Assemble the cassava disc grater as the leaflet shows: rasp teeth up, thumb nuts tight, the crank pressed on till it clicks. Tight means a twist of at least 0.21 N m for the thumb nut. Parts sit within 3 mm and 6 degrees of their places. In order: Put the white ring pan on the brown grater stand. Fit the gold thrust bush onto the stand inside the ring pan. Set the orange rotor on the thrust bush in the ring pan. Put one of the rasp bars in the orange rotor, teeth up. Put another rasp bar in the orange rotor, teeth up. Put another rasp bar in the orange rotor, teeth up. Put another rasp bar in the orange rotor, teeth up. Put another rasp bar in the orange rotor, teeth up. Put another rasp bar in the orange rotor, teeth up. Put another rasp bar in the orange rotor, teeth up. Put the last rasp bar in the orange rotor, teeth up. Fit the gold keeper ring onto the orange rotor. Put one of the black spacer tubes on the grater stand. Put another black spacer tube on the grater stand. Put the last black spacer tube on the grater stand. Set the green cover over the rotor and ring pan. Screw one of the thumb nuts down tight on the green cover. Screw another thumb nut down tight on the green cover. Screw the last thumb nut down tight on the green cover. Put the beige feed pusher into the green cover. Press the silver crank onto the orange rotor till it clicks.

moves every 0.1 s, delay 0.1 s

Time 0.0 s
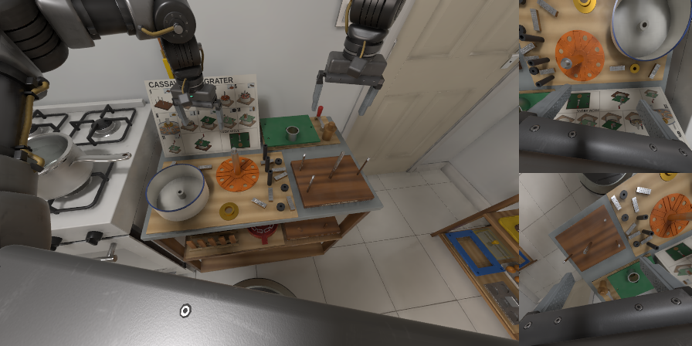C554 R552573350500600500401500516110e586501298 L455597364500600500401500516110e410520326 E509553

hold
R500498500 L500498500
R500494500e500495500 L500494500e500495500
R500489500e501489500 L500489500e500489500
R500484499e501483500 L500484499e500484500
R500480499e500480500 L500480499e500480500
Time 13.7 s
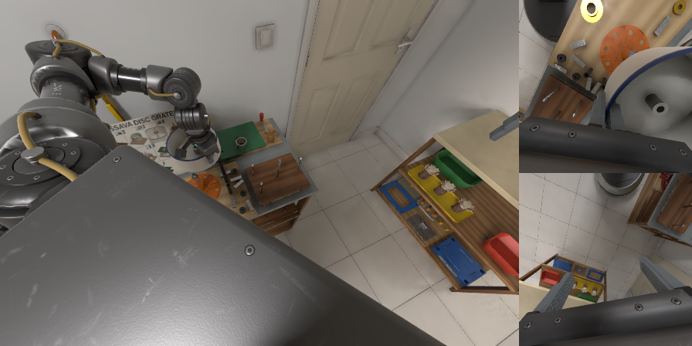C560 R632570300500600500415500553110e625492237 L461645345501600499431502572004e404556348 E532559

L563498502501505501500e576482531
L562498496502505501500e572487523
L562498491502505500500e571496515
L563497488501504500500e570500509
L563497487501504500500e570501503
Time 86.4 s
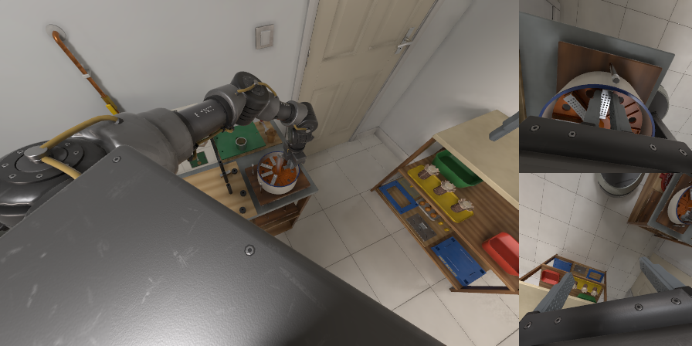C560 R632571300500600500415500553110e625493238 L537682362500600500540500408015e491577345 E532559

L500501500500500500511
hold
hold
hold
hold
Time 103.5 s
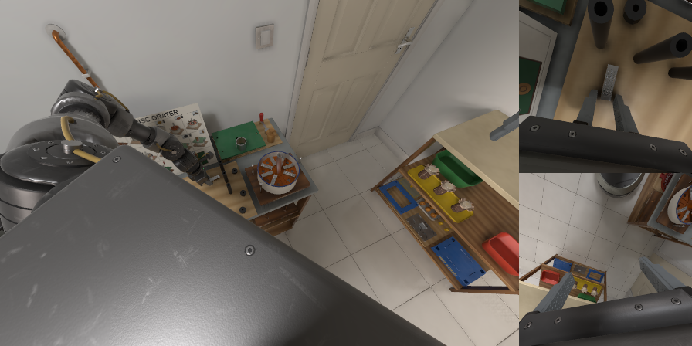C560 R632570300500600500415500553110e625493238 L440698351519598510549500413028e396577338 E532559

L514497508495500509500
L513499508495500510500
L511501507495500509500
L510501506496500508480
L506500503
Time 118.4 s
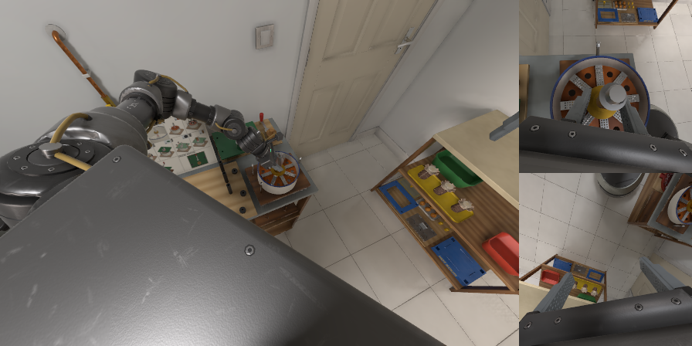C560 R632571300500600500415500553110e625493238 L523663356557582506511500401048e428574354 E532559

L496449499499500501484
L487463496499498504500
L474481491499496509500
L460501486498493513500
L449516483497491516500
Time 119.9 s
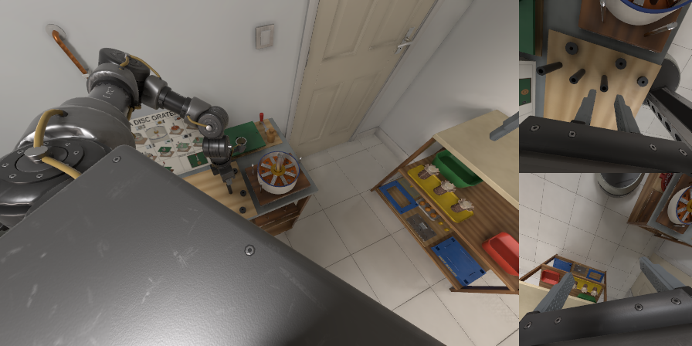C560 R632570300500600500415500553110e625493238 L467672336501600500544500410032e417570352 E532559

L500514500
L500504500
hold
hold
L500507499
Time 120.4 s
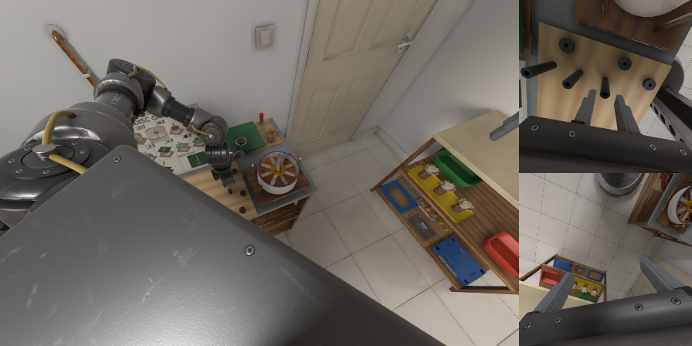C560 R632570300500600500415500553110e625493238 L467677336500600500543500410032e418572351 E532559

L500515499
L500518500e506507500
L500516501e506506500
L500513500e503508498
L500510499500500500477
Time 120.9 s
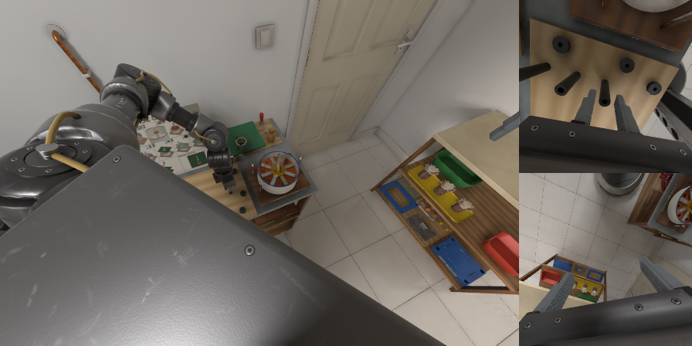C560 R632570300500600500415500553110e625493238 L467685336500600500543500410032e420577350 E532559

L500505500
hold
L500500500
L500498500
L500488500
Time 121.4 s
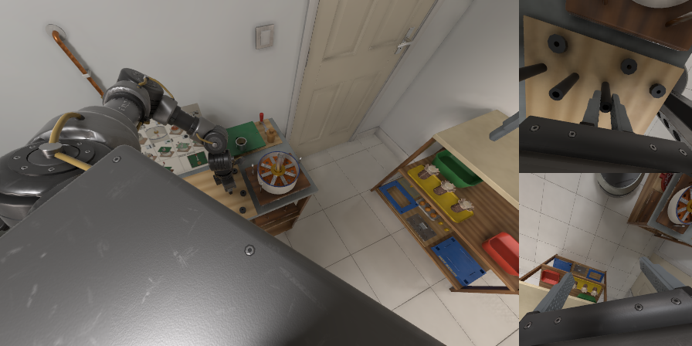C560 R632571300500600500415500553110e625493238 L467687336500600500543500410017e420578350 E532559

L500476500
L504464500
L509457501
L520460503
L532467505
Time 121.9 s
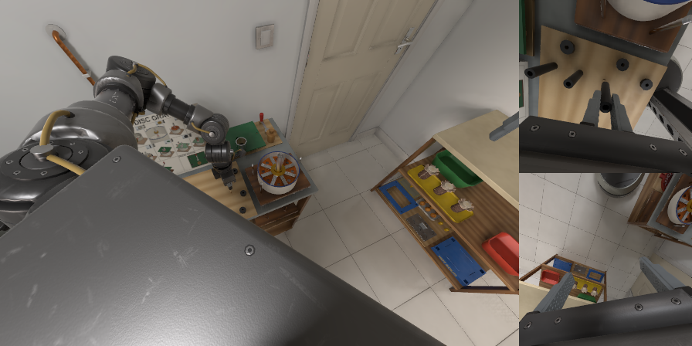C560 R632570300500600500415500553110e625493238 L470670336501600500543500410017e421568353 E532559

L544474507e545485514
L552479508e553488512
L555482508e553489509
L556483508
L555482508
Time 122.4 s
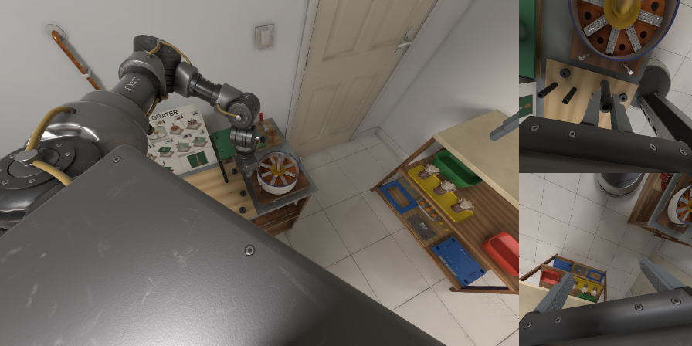C560 R632571300500600500415500553110e625493238 L495657340500600500543500410017e447561359 E532559

L554482509
L555482513
L553482516e550480494
L551481522e546475492
L548482529e543480490
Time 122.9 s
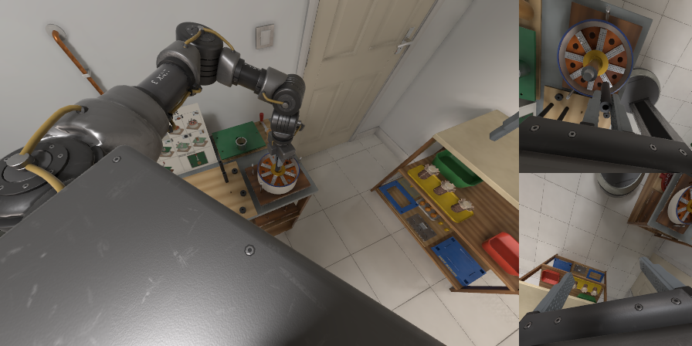C560 R632570300500600500415500553110e625493238 L525648347500600500543500410017e473552356 E532559

L542485532
L535489533
L527503528
L520516522
L510523513
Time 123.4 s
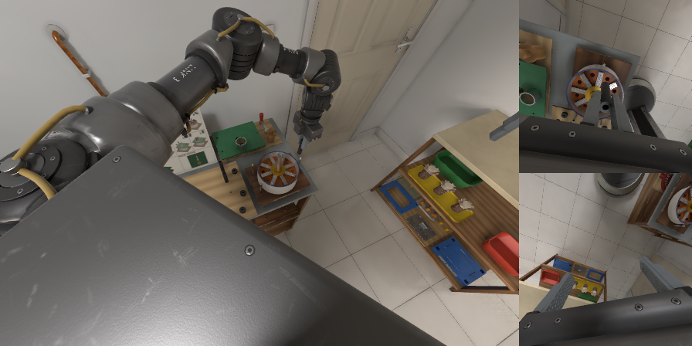C560 R632570300500600500415500553110e625493238 L545644363500600499543499410017e492551349 E532559

L504523506
L500515501
L499505500
hold
hold
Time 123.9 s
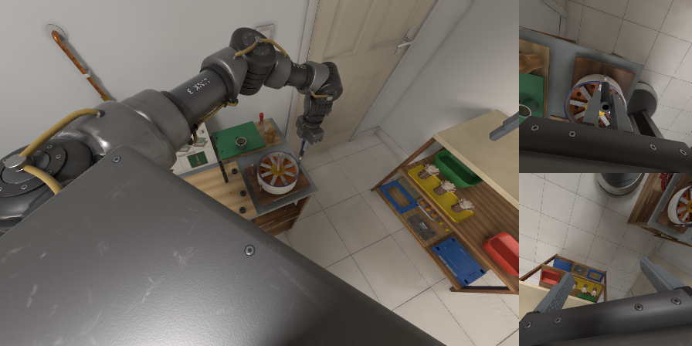C560 R632570300500600500415500553110e625493238 L547651366500600500543500410017e494556348 E532559

hold
hold
L502505501
L504510502
L504512502
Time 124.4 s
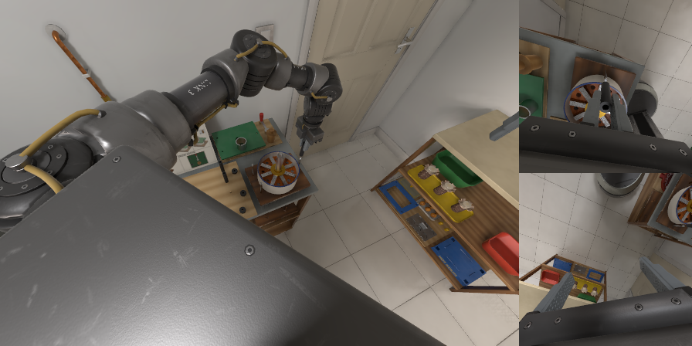C560 R632570300500600500415500553110e625493238 L547654366500600500543500410017e496557346 E532559

L502511501
L501509500
L500507500
L500506500
L499505500
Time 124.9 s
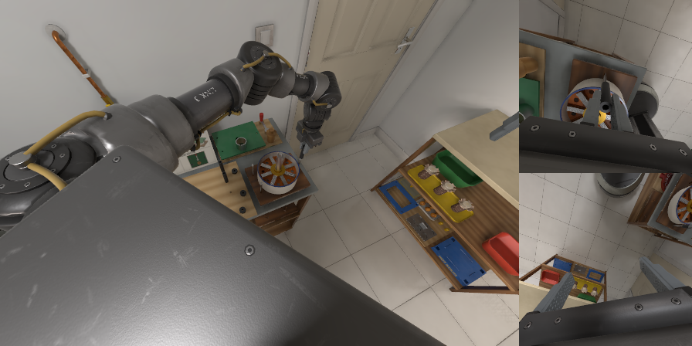C560 R632570300500600500415500553110e625493238 L548658367500600500543500410017e498561345 E532559

L500504500
hold
hold
hold
L500509500
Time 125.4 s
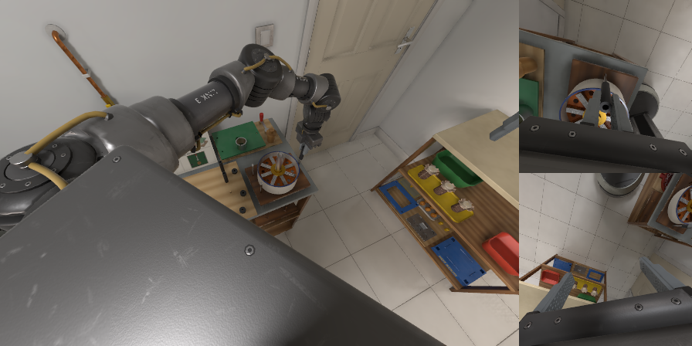C560 R632570300500600500415500553110e625493238 L548659367500600500543500410017e498562345 E532559

L500520501
L500527500
L501530500
L500531500
L500529500
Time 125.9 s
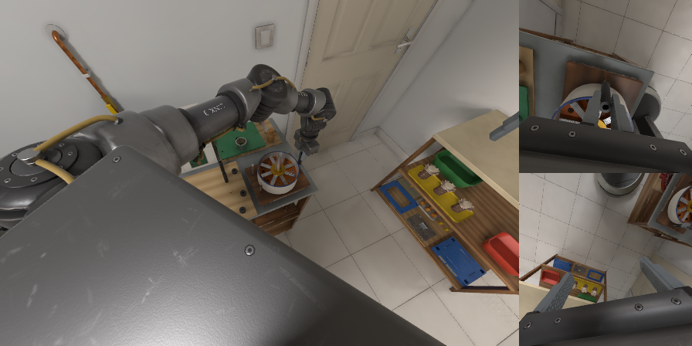C560 R632570300500600500415500553110e625493238 L548674367500600500543500410017e503573338 E532559

L500523500
L500515501
L500510501
L501508500
L500505500
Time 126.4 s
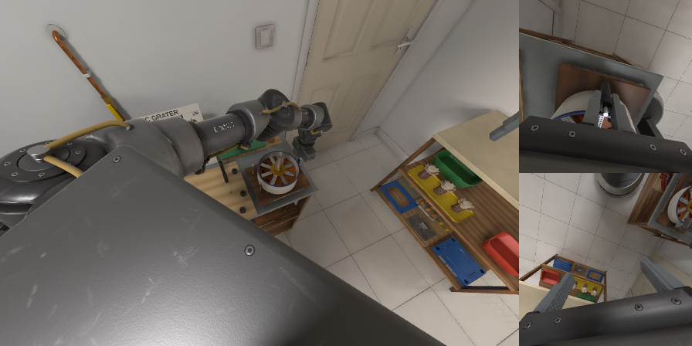C560 R632570300500600500415500553110e625493238 L548682367500600500543500410017e507581332 E532559

hold
hold
hold
L500500500500500500515
L500500500500500500511
hold
